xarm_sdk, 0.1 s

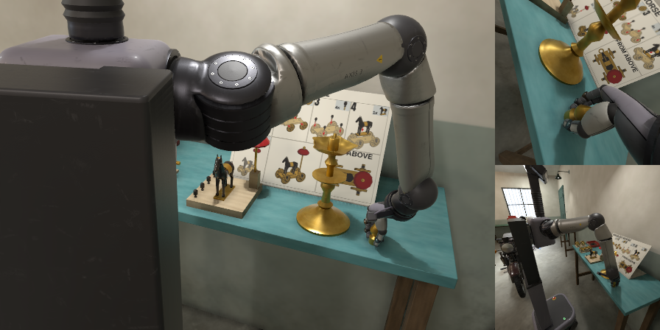R 357 -464 15, 0 0 -100, 98 22 0, 19, tips 13 23 104, 18 54 105, 3 56 105, -10 50 102. Base. Camera -428 -206 566, 90 4 -44, 7 -100 4
arm.set_servo_cartesian([357.1, -464.5, 15.5, -179.9, 0.2, 102.7])
arm.set_gripper_position(201)
arm.move_thumb(12.7, 23.3, 104.1)
arm.move_index(17.6, 54.3, 105.4)
arm.move_middle(3.4, 55.6, 104.9)
arm.move_ring(-10.5, 49.8, 102.3)
base.move(0.0, 0.0, 0.0)

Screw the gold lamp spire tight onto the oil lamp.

arm.set_servo_cartesian([358.2, -463.6, 39.5, -179.9, 0.2, 102.7])
arm.set_gripper_position(42)
arm.move_thumb(13.0, 31.2, 102.2)
arm.move_index(17.3, 49.1, 104.4)
arm.move_middle(4.0, 52.3, 103.6)
arm.move_ring(-10.5, 49.2, 102.3)
base.move(0.1, 0.1, 0.0)
